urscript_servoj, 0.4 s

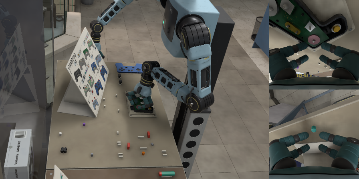R joints 60 64 -106 81 98 -38 -151, 425 -363 15, 9 23 -97, -94 33 0, 22, tips 19 -19 109, 19 19 109, -19 19 109, -19 -19 109. L joints -18 15 -56 115 -23 -96 10, 214 68 34, 21 19 -96, -70 71 -1, 28, tips 19 22 110, 19 -22 109, -19 -22 109, -19 22 109. Torso joints 892. Base. Camera 520 1326 1069, -18 -79 -58, -98 13 12
servoj([1.0547, 1.1151, -1.8439, 1.4117, 1.7171, -0.6635, -2.6360]) # right
rq_move(205) # right
set_thumb([0.019, -0.019, 0.109]) # right
set_index([0.019, 0.019, 0.109]) # right
set_middle([-0.019, 0.019, 0.109]) # right
set_ring([-0.019, -0.019, 0.109]) # right
servoj([-0.3076, 0.2636, -0.9845, 2.0098, -0.4024, -1.6677, 0.1821]) # left
rq_move(191) # left
set_thumb([0.019, 0.022, 0.110]) # left
set_index([0.019, -0.022, 0.109]) # left
set_middle([-0.019, -0.022, 0.109]) # left
set_ring([-0.019, 0.022, 0.109]) # left
set_torso([0.892])
set_base([0.000, 0.000, 0.0000])

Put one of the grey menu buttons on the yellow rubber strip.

servoj([1.0552, 1.1153, -1.8443, 1.4129, 1.7156, -0.6633, -2.6342]) # right
rq_move(204) # right
set_index([0.019, 0.020, 0.109]) # right
set_ring([-0.019, -0.019, 0.110]) # right
servoj([-0.3647, 0.2974, -0.8915, 2.0718, -0.3450, -1.6729, 0.2393]) # left
rq_move(190) # left
set_thumb([0.019, 0.023, 0.109]) # left
